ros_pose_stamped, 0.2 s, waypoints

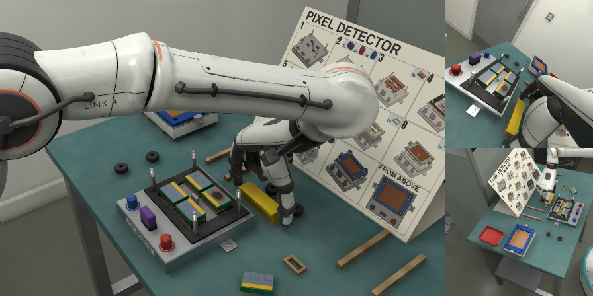R 601 -151 30, 0 0 -100, 24 97 0, 77, tips 21 -1 177, 22 134 178, 9 62 105, -14 57 91, -30 56 84. Base. Camera 68 -517 611, 61 52 -59, 64 -77 -2
pose: {position: {x: 0.6009, y: -0.1510, z: 0.0304}, orientation: {x: 0.122, y: 0.993, z: 0.000, w: 0.001}}
gripper: {position: 0.0773}
thumb: {thumb_x: 0.0215, thumb_y: -0.0008, thumb_z: 0.1768}
index: {index_x: 0.0215, index_y: 0.1335, index_z: 0.1781}
middle: {middle_x: 0.0089, middle_y: 0.0620, middle_z: 0.1050}
ring: {ring_x: -0.0141, ring_y: 0.0568, ring_z: 0.0914}
little: {little_x: -0.0303, little_y: 0.0556, little_z: 0.0839}
base: {forward: 0.0000, left: 0.0000, turn_left: 0.000}

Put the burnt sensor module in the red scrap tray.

pose: {position: {x: 0.6006, y: -0.1511, z: 0.0324}, orientation: {x: 0.122, y: 0.993, z: 0.000, w: 0.001}}
thumb: {thumb_x: 0.0216, thumb_y: -0.0013, thumb_z: 0.1768}
index: {index_x: 0.0216, index_y: 0.1338, index_z: 0.1781}
middle: {middle_x: 0.0089, middle_y: 0.0622, middle_z: 0.1053}
ring: {ring_x: -0.0141, ring_y: 0.0569, ring_z: 0.0934}
little: {little_x: -0.0302, little_y: 0.0556, little_z: 0.0849}
base: {forward: 0.0001, left: 0.0000, turn_left: 0.001}
